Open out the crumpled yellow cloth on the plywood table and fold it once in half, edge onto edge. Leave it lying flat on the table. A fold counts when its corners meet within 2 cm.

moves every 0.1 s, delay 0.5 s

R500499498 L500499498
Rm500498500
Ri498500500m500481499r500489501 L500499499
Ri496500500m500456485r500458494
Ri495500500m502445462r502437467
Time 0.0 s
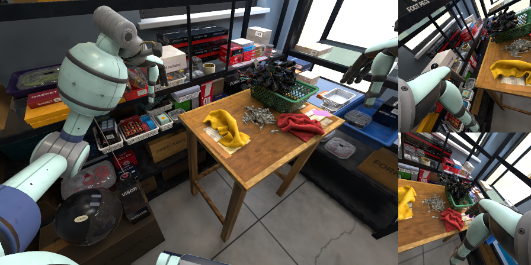C543 R598551343500600500521500598096t515488623i521606624m504606625r487607622e631544258 L469567372500600500480500402096t515512623i521394624m504394625r487393622e418577313

Rm502459456r503449447
Ri498500500m502482469r502477457
Rr501496479
R499500499m500499493r500499493
Rr500500495
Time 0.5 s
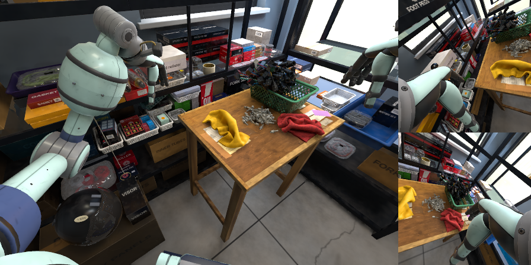C543 R598551343500600500521500598086t515488623i518605624m504573618r487578620e631544258 L469567372500600500480500402096t515512623i521394624m504394625r487393622e418577313

Lm500502500
Rr500501498 Li498500500m500519499r500511501
Li496500500m500544485r500542494
Li495500500m501555462r502563467
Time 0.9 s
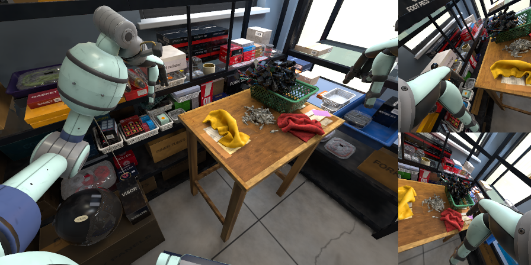C543 R598551343500600500521500598072t515488623i516605624m506544579r490540571e631544258 L469567373500600500480500402096t515512623i521394624m504394625r487393622e418577313

Lm502541456r503551448
Li498500500m502518469r503524456
Lm501504487r501504478
Lm500501494r500501493
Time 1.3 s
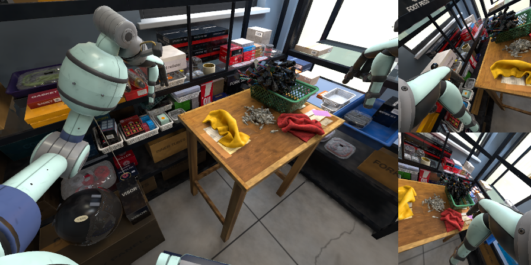C543 R598551343500600500521500598072t515488623i516605624m506543575r490540566e631544258 L469567372500600500480500402096t515512623i520394624m504406625r487400622e418577313

Li499500500m500500495r500499495
L507502504500502500500t500497501i500504501r500499497e503496503
L519506514500505501500t500493501i500507501e506490507
L528510521501507501500t500490501i500509501e514491509
